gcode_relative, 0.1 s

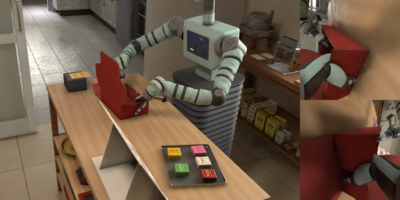R 586 -124 19, 66 -8 -74, -1 99 -12, 0, tips 13 33 104, 18 43 106, 3 42 104. L 570 107 17, 50 11 -86, 1 99 14, 3, tips 8 -32 103, 17 -48 102, 4 -48 102. Base. Camera 1390 1385 877, -51 -73 -46, -83 56 5

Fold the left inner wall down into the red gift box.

T1 G91 G1 X-0.2 Y0.3 Z1.8 A0.1 B0.2 C-0.1 S0.0
T2 G91 G1 X0.5 Y-0.4 Z-0.1 A0.0 B0.0 C0.0 S0.0
